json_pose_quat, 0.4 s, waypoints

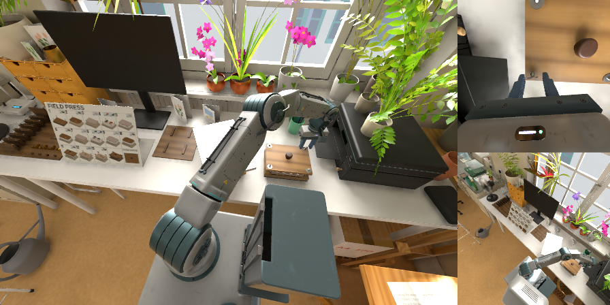R -344 -537 94, 0 0 -100, 98 19 0, 36. Base. Head -80 53. Camera -64 76 773, 10 -60 -80, -99 -17 0
{"arm": {"position": [-0.344, -0.537, 0.094], "rotation": [0.000, -0.638, -0.770, 0.001], "gripper": 0.036}, "base": [0.000, 0.000, 0.000], "head": [-1.400, 0.919]}

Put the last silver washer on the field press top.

{"arm": {"position": [-0.344, -0.538, 0.091], "gripper": 0.031}, "base": [0.000, 0.000, -0.001]}
